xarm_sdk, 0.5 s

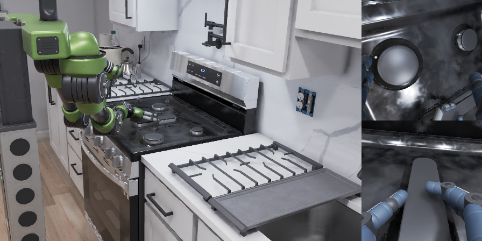R 620 389 11, 94 -1 -34, 5 -98 17, 34, tips 0 -28 146, 12 13 143, -12 34 147. L 520 598 121, 42 16 -89, 86 -37 34, 126, tips 0 75 145, 12 -74 147, -12 -74 147. Base. Camera -263 -1457 725, 46 82 -34, 88 -48 3
right.set_servo_cartesian([619.8, 388.9, 11.1, 153.4, -67.9, 27.6])
right.set_gripper_position(230)
right.move_thumb(0.0, -27.6, 145.7)
right.move_index(11.5, 12.8, 143.1)
right.move_middle(-11.5, 34.5, 146.5)
left.set_servo_cartesian([520.1, 598.5, 120.8, 158.9, -16.9, 73.2])
left.set_gripper_position(850)
left.move_thumb(0.0, 75.2, 145.2)
left.move_index(11.5, -74.1, 146.5)
left.move_middle(-11.5, -74.1, 146.5)
base.move(0.0, 0.0, 0.0)

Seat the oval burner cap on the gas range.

right.set_servo_cartesian([623.0, 389.9, 8.0, 153.3, -67.7, 27.7])
right.set_gripper_position(127)
right.move_thumb(0.0, -12.2, 141.5)
right.move_index(11.5, 12.6, 142.9)
right.move_middle(-11.5, 9.9, 140.0)
left.set_servo_cartesian([520.9, 598.1, 120.7, 158.9, -17.0, 73.2])
left.move_thumb(0.0, 74.7, 145.6)
